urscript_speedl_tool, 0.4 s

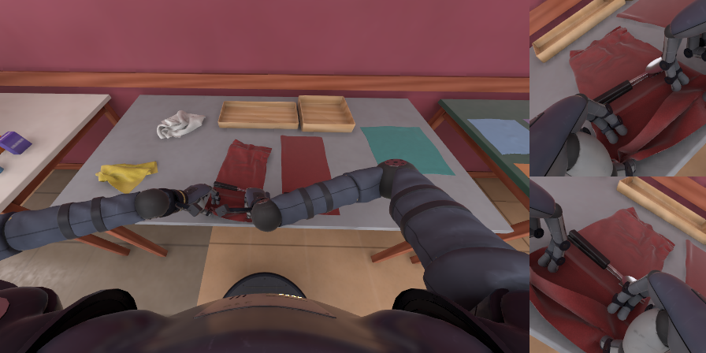R -56 569 268, -21 98 0, -5 -1 100, 27, tips 16 23 124, 24 66 126, 6 65 124, -10 40 66, -21 39 59. L -185 569 277, 20 98 -6, -30 0 -95, 29, tips 15 -23 125, 24 -68 125, 6 -65 124, -10 -40 66, -21 -39 59. Base. Head 0 54. Camera 585, 0 81 58, 100 0 0

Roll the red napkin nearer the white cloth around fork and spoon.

speedl(in_tool([-0.002, 0.014, -0.002, 0.00, 0.00, 0.00]), a=5) # right
rq_move(220) # right
set_thumb([-0.001, 0.016, 0.000]) # right
set_index([0.000, -0.020, 0.000]) # right
set_middle([0.000, -0.018, 0.001]) # right
set_ring([0.000, 0.000, 0.000]) # right
set_little([0.000, 0.000, 0.000]) # right
speedl(in_tool([-0.002, -0.014, -0.001, -0.01, 0.01, -0.02]), a=5) # left
rq_move(219) # left
set_thumb([-0.002, -0.018, 0.000]) # left
set_index([0.000, 0.016, 0.000]) # left
set_middle([0.000, 0.020, -0.001]) # left
set_ring([0.000, 0.000, 0.000]) # left
set_little([0.000, 0.000, 0.000]) # left
set_base([0.000, 0.000, 0.000])
set_head([0.00, 0.00])
